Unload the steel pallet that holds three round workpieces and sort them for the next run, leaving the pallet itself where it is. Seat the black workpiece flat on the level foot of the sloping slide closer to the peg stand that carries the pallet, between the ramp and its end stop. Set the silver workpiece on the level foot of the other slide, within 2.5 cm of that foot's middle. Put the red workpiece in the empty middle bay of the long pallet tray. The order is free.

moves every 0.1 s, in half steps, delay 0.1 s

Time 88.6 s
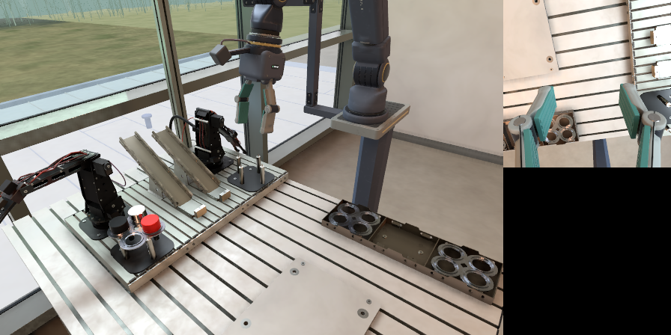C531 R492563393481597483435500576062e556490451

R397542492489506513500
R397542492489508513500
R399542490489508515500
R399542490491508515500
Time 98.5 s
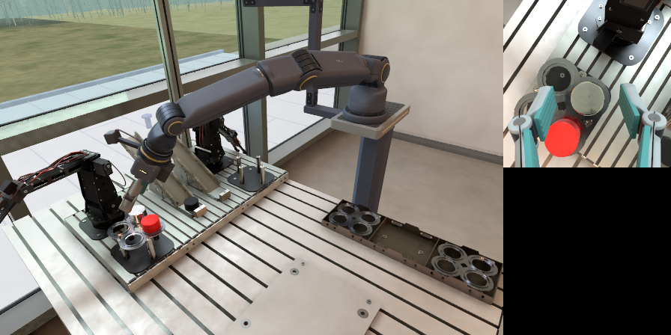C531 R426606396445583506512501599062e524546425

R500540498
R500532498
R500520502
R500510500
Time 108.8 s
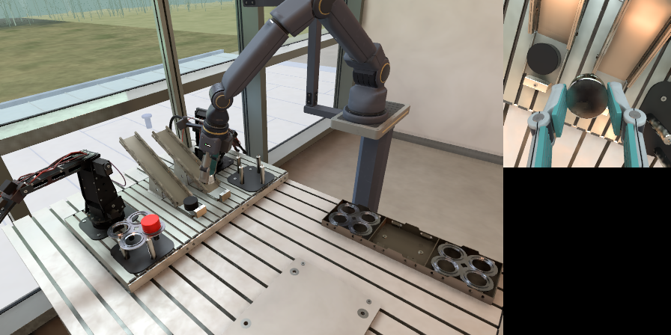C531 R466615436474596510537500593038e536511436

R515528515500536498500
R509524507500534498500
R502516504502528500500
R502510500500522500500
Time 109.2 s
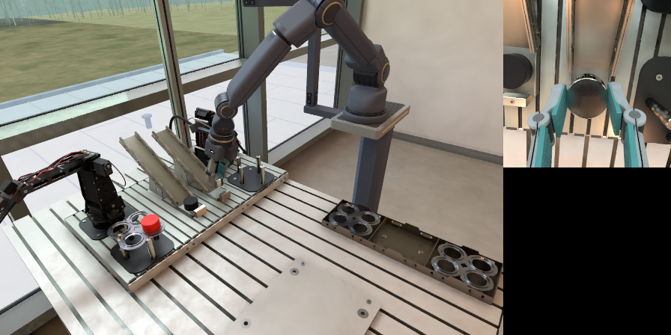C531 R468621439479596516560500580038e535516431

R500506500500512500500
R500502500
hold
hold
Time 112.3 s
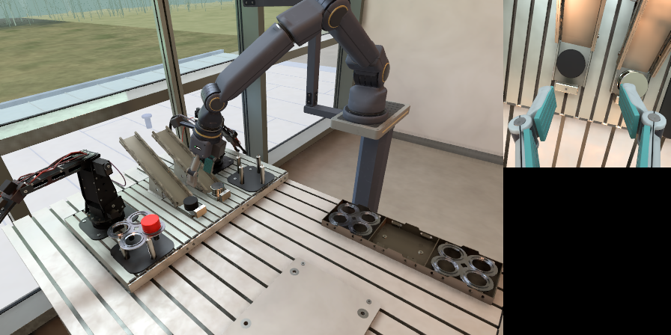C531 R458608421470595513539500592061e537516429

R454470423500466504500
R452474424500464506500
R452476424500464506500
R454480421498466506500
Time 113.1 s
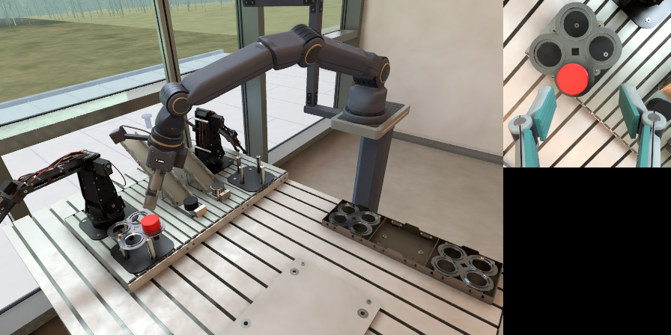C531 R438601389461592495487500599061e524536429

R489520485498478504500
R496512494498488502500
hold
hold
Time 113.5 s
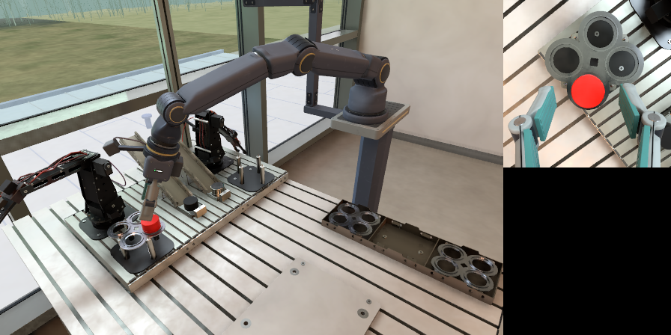C531 R437604387460591490477500597061e523538429

R500510502
R500524502
R500536500
R500540500
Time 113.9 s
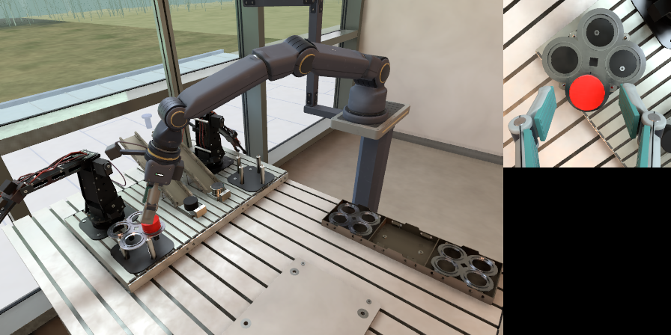C531 R437609387460591490477500597061e522540429

R500534500
R500520500
R500510500
hold
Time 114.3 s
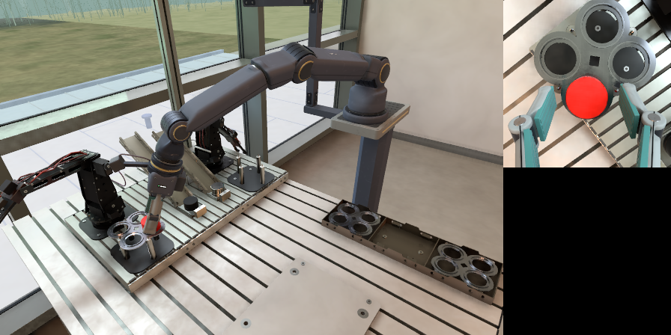C531 R437614387460591490477500597061e522542429

hold
R500500500500500500460
R500498500500500500460
R500500500500500500460
R500500500
hold
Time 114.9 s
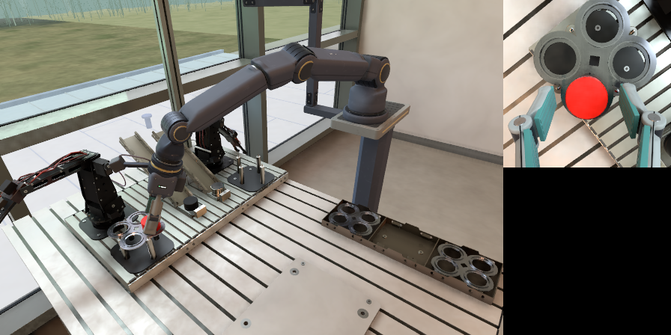C531 R437614387460591490477500597061e522542429

R500500500500500500460
R500500500500500500460
R500500500500500500460
R500500500500500500461
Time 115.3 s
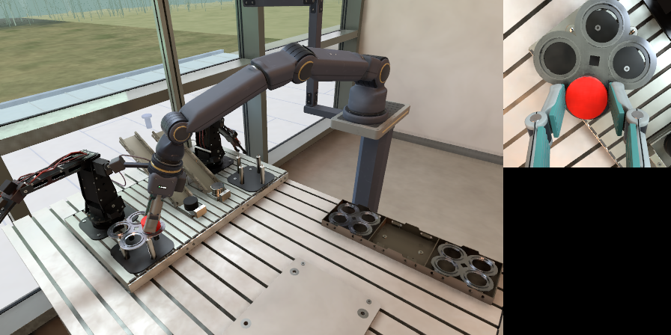C531 R437614387460591490477500597039e522542429

hold
hold
hold
R500484500
R506466500
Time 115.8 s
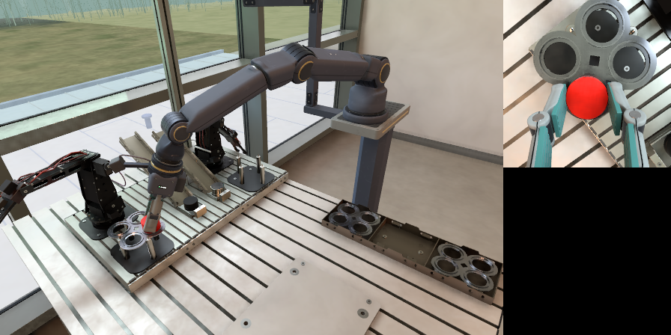C531 R437614387460591490477500597039e522541429

R534460501
R568462501
R592474501
R602490502
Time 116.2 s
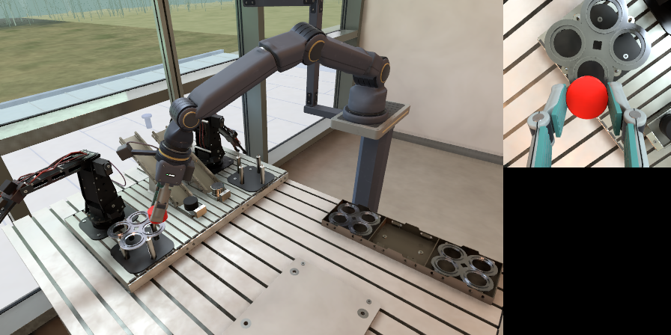C531 R447605387460591490477501597039e533524427

R606500501e577438484
R606504501
R605506504
R604508502
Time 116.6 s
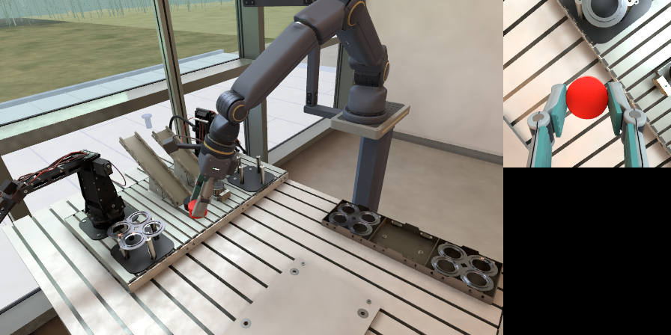C531 R471605387460591490477501597039e550511425

R604510502
R606512501
R606512501
R604512502
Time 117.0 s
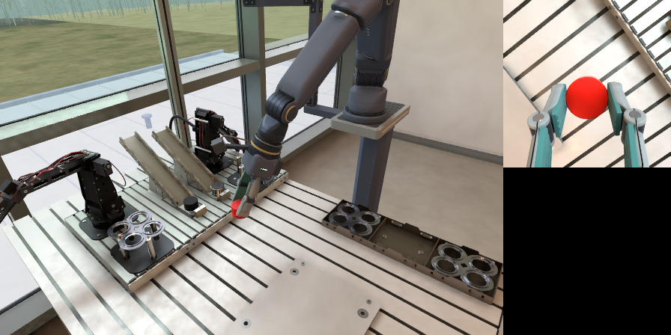C531 R494607388460591490477501597039e566505424

R604512500
R604514500
R604514502
R604514502
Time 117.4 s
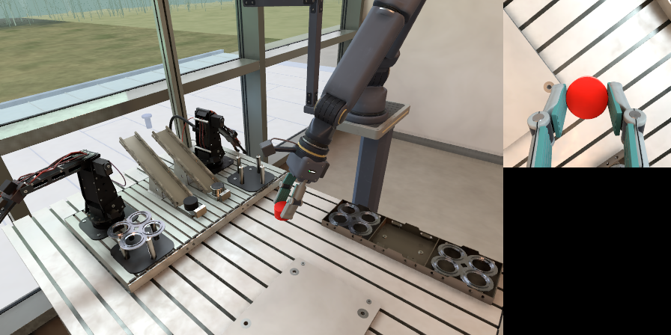C531 R518610388460591490477501597039e583502424

R604516502
R602518502e573504508
R600518502502502500500e547498514
R596518502e518488519
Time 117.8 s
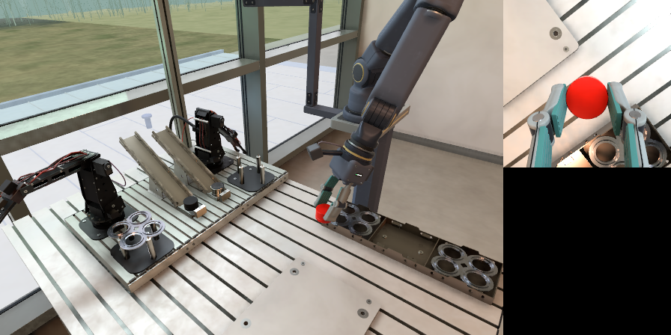C531 R541613389460591490477500597039e599503426

R596518502e503486516
R600522502500500498500e501492510
R602526500e504500500
R598530500e507508491
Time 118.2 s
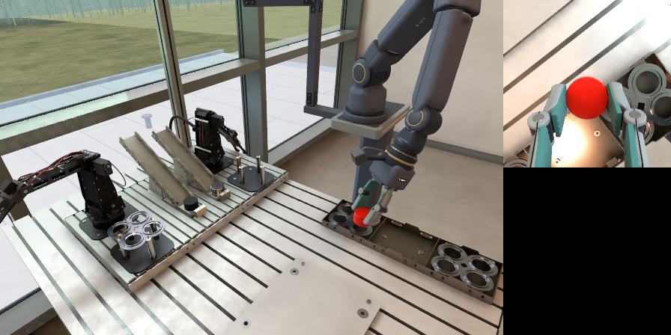C531 R563618389460591491477499597039e601501428

R590536501e511518483
R578540502e510524477
R552538502e506524477
R526530500e500520480
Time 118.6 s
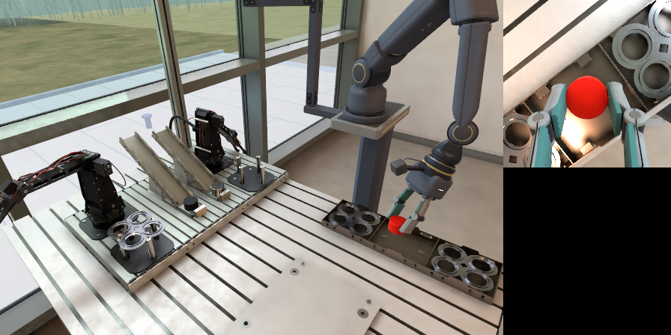C531 R582626389460591491477499597039e603506424

R508518499e497512488
Re498504496
hold
hold
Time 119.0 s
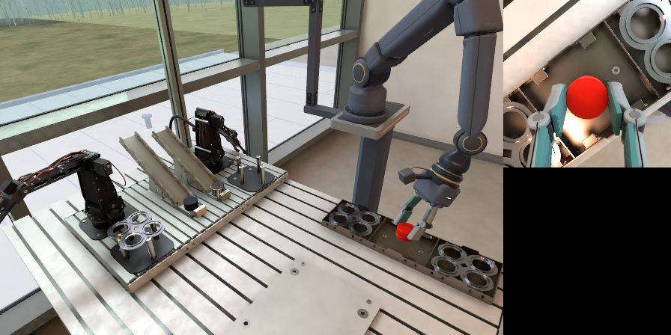C531 R584629389460591491477500597039e603508422

R498510502
R498522502e501516486
R500528502e498522480
R500530500e498522480
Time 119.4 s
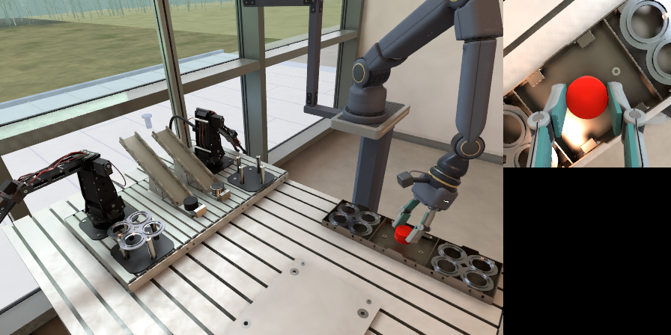C531 R584633389460591491477499597039e603511420

R500524500e497518484
R500514500e495510490
R500506500e498504496
Re498502498
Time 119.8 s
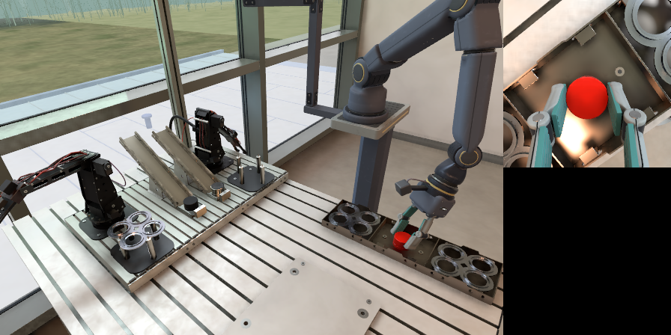C531 R584637389460591491477500597039e603514417

hold
hold
R500502500500500500523
hold
hold
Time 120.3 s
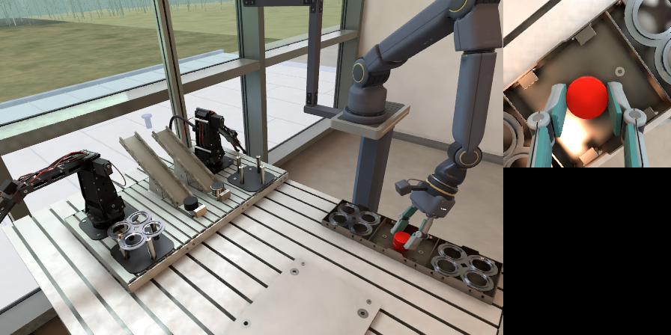C531 R584637389460591491477500597039e603514417

hold
R500500500
hold
hold
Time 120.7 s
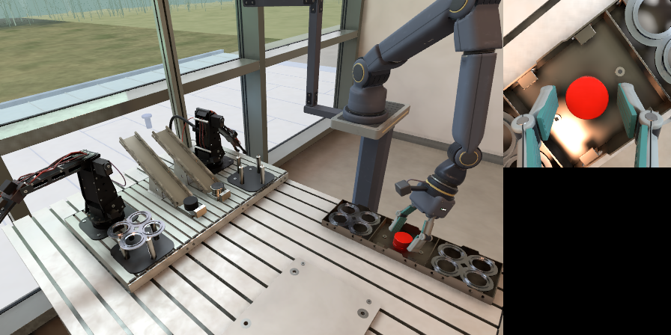C531 R584637389460591491477500597062e603514417

hold
R500492500
R500476500e475480508
R500452500e457460519
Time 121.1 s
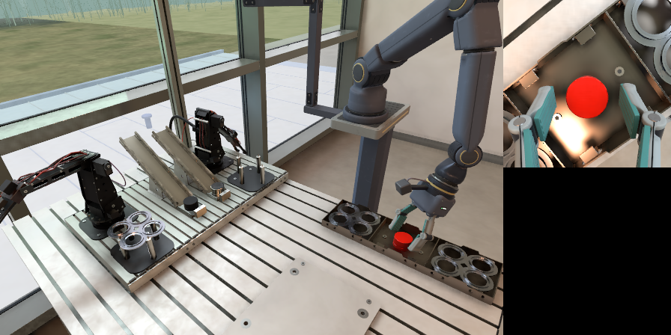C531 R584635389460591491477500597062e600512418

R498424500e457444540
R500410500e460438553
R500412502500500500500
R498430502
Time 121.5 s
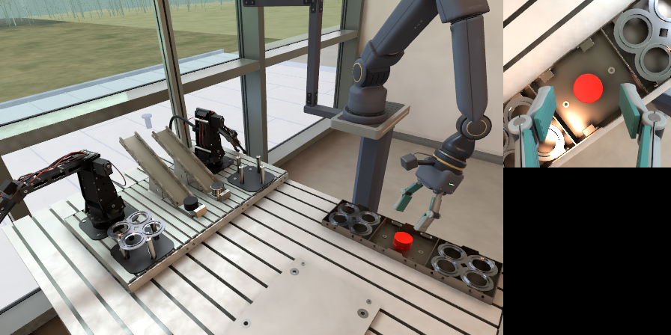C531 R584616390461591490477500597062e592499429

R498454500
R500474500
R500490500500500500500
hold
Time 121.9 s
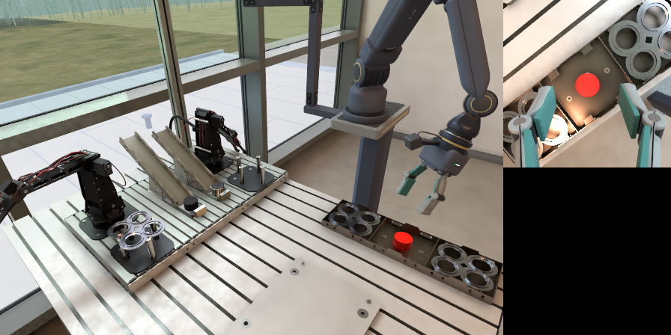C531 R584609390461591490477500597062e590495433

hold
hold
hold
hold
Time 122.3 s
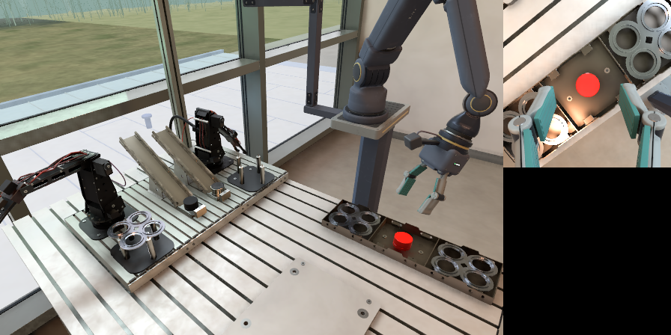C531 R583610390461591490477500597062e590495433

hold
hold
hold
hold
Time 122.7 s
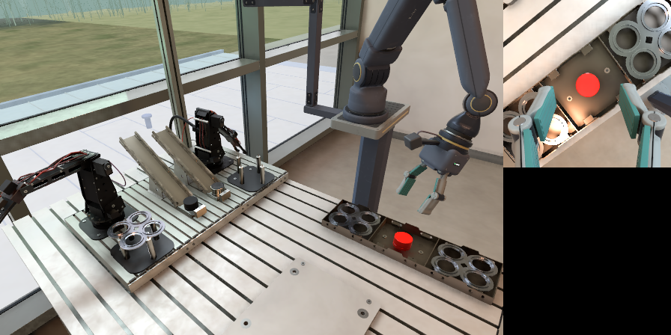C531 R583610390461591490477500597062e590495433

done
